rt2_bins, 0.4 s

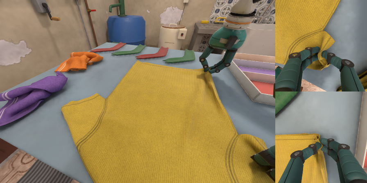R 551 -290 35, 11 -4 -99, -34 -94 0, 0, tips 0 -8 144, 12 6 145, -12 6 145. L 239 -245 15, 0 3 -100, 27 -96 -3, 4, tips 0 10 142, 12 -11 144, -12 -11 144. Base. Head 0 41. Camera 192 0 228, 75 0 -66, 0 -100 0

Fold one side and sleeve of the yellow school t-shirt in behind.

0 128 128 128 128 128 128 254 128 128 128 128 128 128 128 128 128 127 132 128 128 128 128 255 128 126 128 128 129 128 128 130 128 128 128 128 128 128
